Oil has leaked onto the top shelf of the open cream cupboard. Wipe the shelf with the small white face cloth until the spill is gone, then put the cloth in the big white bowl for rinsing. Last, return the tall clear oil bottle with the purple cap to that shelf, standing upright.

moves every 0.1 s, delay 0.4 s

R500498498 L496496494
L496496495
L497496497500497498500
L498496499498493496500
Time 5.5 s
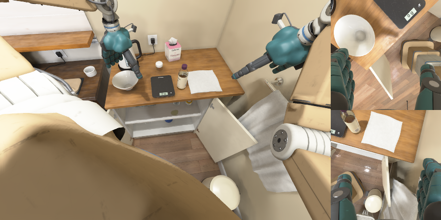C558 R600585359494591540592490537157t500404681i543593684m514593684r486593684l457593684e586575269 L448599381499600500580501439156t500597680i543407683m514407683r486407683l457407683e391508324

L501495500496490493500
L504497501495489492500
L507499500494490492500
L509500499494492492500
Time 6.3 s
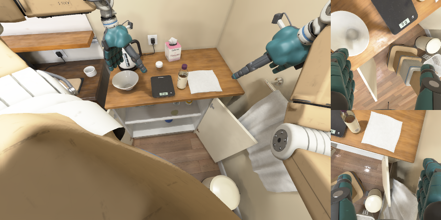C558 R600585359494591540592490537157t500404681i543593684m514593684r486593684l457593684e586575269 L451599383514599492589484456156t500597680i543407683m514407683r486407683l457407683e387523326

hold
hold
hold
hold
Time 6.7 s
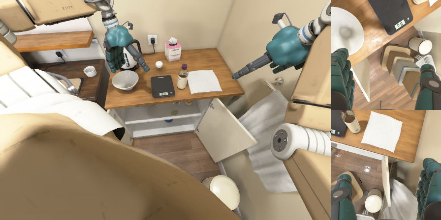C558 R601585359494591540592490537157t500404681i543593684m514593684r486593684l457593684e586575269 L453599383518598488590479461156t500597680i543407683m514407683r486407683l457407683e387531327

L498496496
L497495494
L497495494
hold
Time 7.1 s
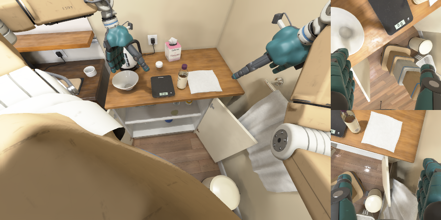C558 R600585359494591540592490537157t500404681i543593684m514593684r486593684l457593684e586575269 L453599383518598488589479461156t500597680i543407683m514407683r486407683l457407683e387530327

hold
R500499498
R500499497 L499498496500499500500t500498500i500502500m500502500r500502500l500502500
R503508488502500501500 L505497499495493495500t500493500i500507500m500507500r500507500l500507500
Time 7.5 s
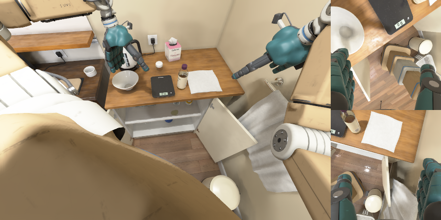C558 R600585359494591540592490537157t500404681i543593684m514593684r486593684l457593684e586575269 L453598383518598488589479461156t500597680i543407683m514407683r486407683l457407683e387527326

R507518477503500503500 L512496502489485488500t500488500i500512500m500512500r500512500l500512500
R509524471503500504500 L516496503485481485500t500489500i500512500m500512500r500512500l500512500
R507523470503499504500 L517496503484480485500t500490500i500511500m500511500r500511500l500511500
R505523469502499504500 L518496504484481484500t500490500i500511500m500511500r500511500l500511500
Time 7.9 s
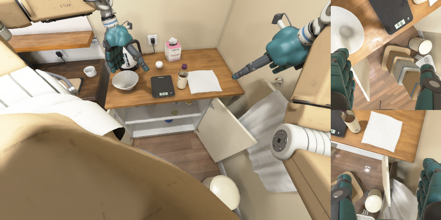C558 R600586358494591541592490537157t500404681i543593684m514593684r486593684l457593684e586575269 L453599383519597488590478463156t500595681i543408684m514408684r486408684l457408684e387528326

R504522468502499503500 L519495504483482484500t500490500i500511500m500511500r500511500l500511500
R502520467502499503500 L519495505482482485500t500490499i500510500m500510500r500510500l500510500
R500519466 L520495505482482485500t500491499i500504500m500504500r500504500l500504500
R499519465501499502500 L520496505481483485500t500501500i500499500m500499500r500499500l500499500
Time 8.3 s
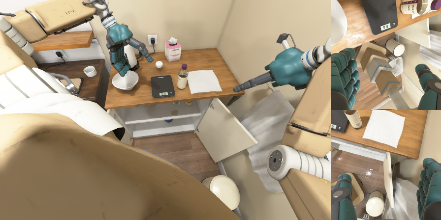C558 R604596346489589545593492537157t500404681i543593684m514593684r486593684l457593684e588588258 L461597386546586476588453497135t500583681i543423684m514423684r486423684l457423684e389541328

R497518465501499502500 L520496505481484485500t500495501i500503500m500503500r500503500l500503500
R495516465501498502500 L520496505481484485500t500497500i500502500m500502500r500502500l500502500
R494515466 L520496506480484485500t500494500i500502500m500502500r500502500l500502500
R493514465500498502500 L520496506480484485500t500486500i500504500m500504500r500504500l500504500
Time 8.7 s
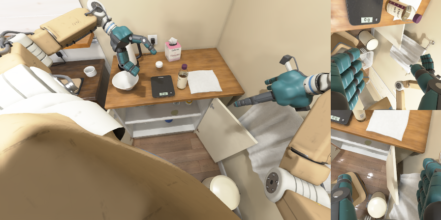C558 R604606332486587548592494538157t500404681i543593684m514593684r486593684l457593684e588600245 L471595389571564471570438536114t500572681i543432684m514432684r486432684l457432684e392553330

R491513465500497502500 L520497505480485485500t500500499i500500499m500500499r500500499l500500499
R490512464 L520497505479485485500t500502499
R489511465500498501500 L521496506479485485500i500498500m500498500r500498500l500498500
R492506476500498501500 L521496506480485485500
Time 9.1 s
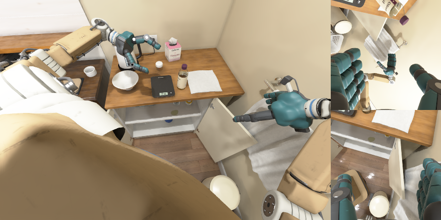C558 R601613318484586549592495539157t500404681i543593684m514593684r486593684l457593684e586609230 L480594393590536475543442569110t500569681i543433684m514433684r486433684l457433684e396564329

L521496505480485486500
L522496505479484486500
L522496506479485485500
L522496505479485485500
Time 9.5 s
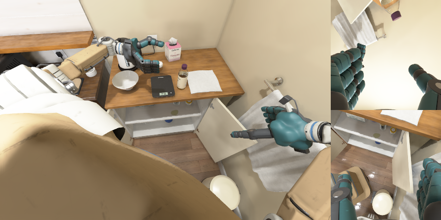C558 R597619303481585549591496542157t500404681i543593684m514593684r486593684l457593684e583615215 L489593397599508489513462592109t500568680i543433683m514433683r486433683l457433683e399575325

L523495504480485486500
L523495503479484486500
R500499498 L523494504479485487500
L523494505478485487500
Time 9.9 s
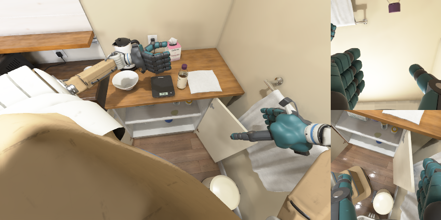C558 R596619303480585549590496543157t500404681i543593684m514593684r486593684l457593684e583616214 L499591401598485513486494599110t500569680i543433684m514433684r486433684l457433684e400586318

L524494506478485488500
L524493505478485488500
L524491505478486488500
R500498498 L524491506477487488500
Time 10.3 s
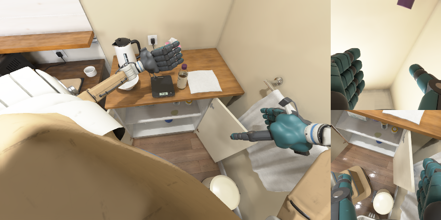C558 R596619303480585549590496543157t500404681i543593684m514593684r486593684l457593684e582616214 L509590405587474542467531589110t500569680i543433684m514433684r486433684l457433684e405597309

L523490507477487488500
L520490506477487488500
L521491506476488488500
L524490506476489487500
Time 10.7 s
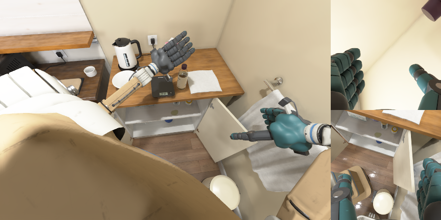C558 R596619303480585549590496543157t500404681i543593684m514593684r486593684l457593684e582616215 L520588409570479568460567563110t500569680i543433684m514433684r486433684l457433684e417609301

L525491505476490487500
L525492505476491487500
L526491505476491486500
L527492505476491485500
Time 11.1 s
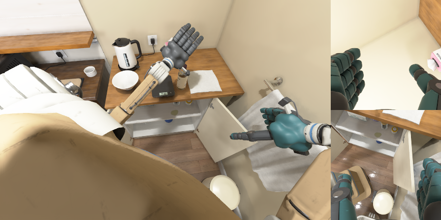C558 R596619303480585549590496543157t500404681i543593684m514593684r486593684l457593684e581616215 L530586413553496585467591526110t500569680i543433684m514433684r486433684l457433684e437616300

L527493505477491485500
L527493506477491485500
L528493507477491484500
L527493508478491484500
